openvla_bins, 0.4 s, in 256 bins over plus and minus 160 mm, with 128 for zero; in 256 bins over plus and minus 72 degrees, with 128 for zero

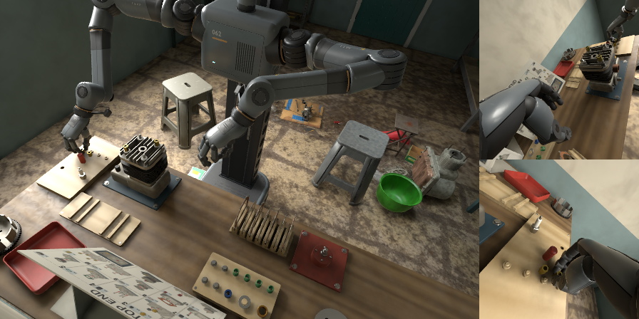R -601 -40 1087, -9 68 72, -58 55 -60, 4, tips 17 37 123, 24 56 125, 6 58 124, -13 40 62. L -65 -10 817, -9 68 72, 86 -31 40, 47, tips 17 -15 124, 26 -78 125, 6 -78 125, -13 -40 66. Base. Camera 832, 9 -69 -72

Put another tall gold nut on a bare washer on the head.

129 117 117 128 128 128 0 128 128 128 128 128 128 128 128 128 128 128 126 128 128 128 128 128 128 126 128 128 128 128 128 128 128 128 128 128 128 128 128 128 128
